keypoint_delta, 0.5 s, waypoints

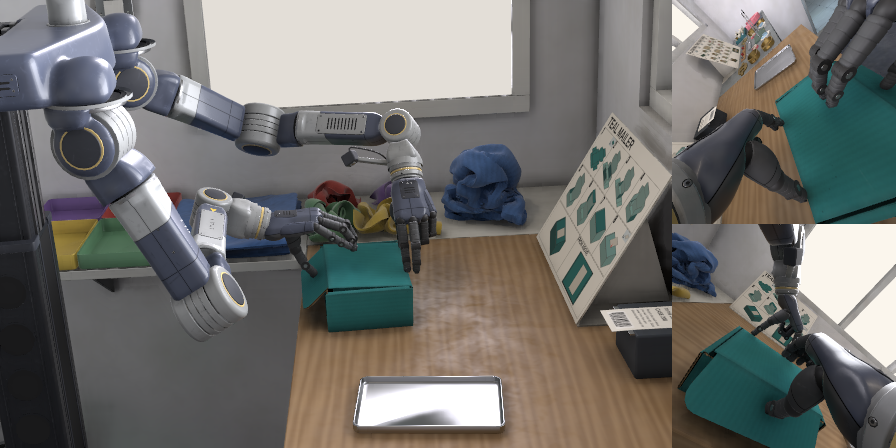R -52 712 1772, 55 83 4, 83 -55 6, 75, tips 14 1 124, 21 91 125, 4 91 125, -13 91 122, -27 90 109. L 86 726 1795, 1 100 -1, -9 1 100, 96, tips 15 12 123, 23 -106 124, 7 -107 125, -10 -40 66, -21 -39 59. Base. Camera 810, -2 34 94, 100 6 0

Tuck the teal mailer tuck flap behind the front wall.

R495510499502496500489508498t501509501i500500500m500501500r500500500l499503499 L504499501498500502498502502t501500500i504502501m500500500r500500500l500500500 B500500500
